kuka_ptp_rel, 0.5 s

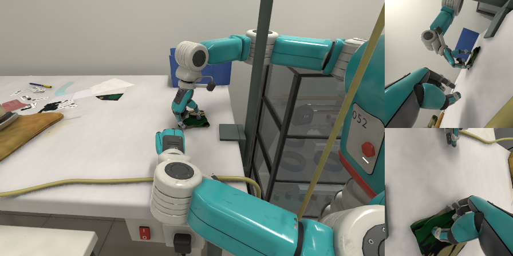R joints 107 26 -95 66 94 -78 8, 448 -98 797, -36 -22 -91, 77 49 -42, 21, tips 10 9 82, 10 51 82, 4 28 49, -6 26 44, -14 25 40. L joints 72 31 -54 64 134 -54 -89, 474 36 812, 31 -64 -70, 0 74 -67, 3, tips 10 -22 82, 10 -40 83, 4 -29 49, -6 -27 44, -14 -26 39. Torso joints 184. Camera 398 357 1058, 9 -85 -52, -100 -9 -3

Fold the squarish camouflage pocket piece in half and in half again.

R: PTP_REL {A1 -1.02, A2 8.80, A3 0.90, A4 14.54, A5 -5.57, A6 9.44, A7 6.65}
R: GRIP(25.7)
R: SET_index({index_x -0.3, index_y 2.7, index_z -0.1})
L: PTP_REL {A1 0.02, A2 -0.03, A3 0.00, A4 -0.07, A5 0.00, A6 -0.03, A7 -0.02}
